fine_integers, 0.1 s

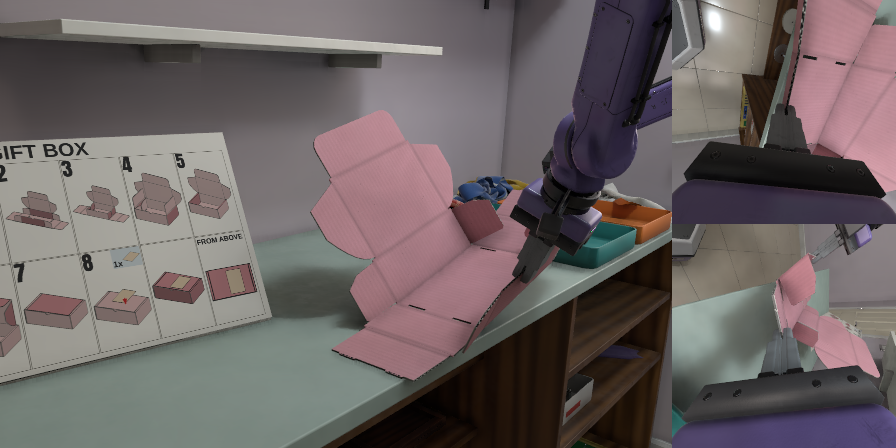R 514 -223 952, -1 85 -52, 0 52 85, 2. L 414 66 903, 42 -19 -89, 91 10 41, 2. Base. Camera 50 878 1166, 64 -73 -23, -75 -67 2
51368,-22300,95179,150,-27307,-15336,169,41382,6576,90293,18375,19579,2141,231,0,0,0

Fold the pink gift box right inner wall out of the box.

51414,-22871,95551,36,-26501,-16775,22,41415,7047,91166,18010,19423,1605,0,0,0,1
